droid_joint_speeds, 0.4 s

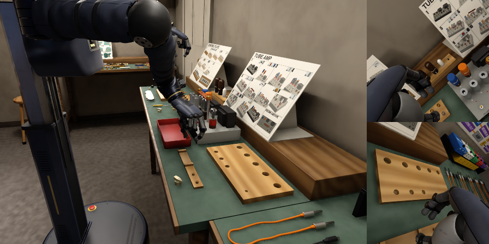R joints 89 31 -126 116 42 -88 129, 473 -190 97, -2 -14 -99, 85 -52 6, 31, tips 15 24 124, 24 70 125, 6 70 125, -10 40 66, -21 39 59. L joints 118 84 -111 129 69 -68 50, 460 331 316, 0 -1 -100, -100 0 0, 31, tips 15 -24 124, 24 -69 125, 6 -70 125, -10 -40 66, -21 -39 59. Torso joints 790. Base. Camera 402 -915 450, 5 92 -38, 100 -6 0

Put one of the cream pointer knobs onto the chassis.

[-0.22, 0.97, 0.03, 0.35, -0.98, 0.77, -1.37, 0.67, 0.000, 0.000, 0.000, 0.000, 0.000, 0.000, 0.000, 0.000, 0.000, 0.000, 0.000, 0.000, 0.000, 0.000, 0.000, 0.01, 0.00, 0.01, 0.00, 0.01, -0.01, -0.01, 0.68, 0.000, 0.000, 0.000, 0.000, 0.000, 0.000, 0.000, 0.000, 0.000, 0.000, 0.000, 0.000, 0.000, 0.000, 0.000, -0.005, 0.000, 0.000, 0.000]
